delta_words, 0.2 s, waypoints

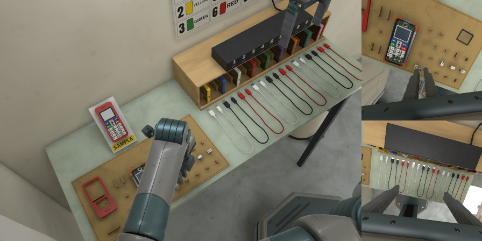R 305 628 679, 0 100 0, 80 0 60, 128. L -59 848 329, 0 100 0, 47 0 88, 13. Base. Camera 904, -6 85 53, 100 7 0

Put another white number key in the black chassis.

R right 0 L left 61 down 4 near 36 cw 29 tipleft 1 close 3 B500500500
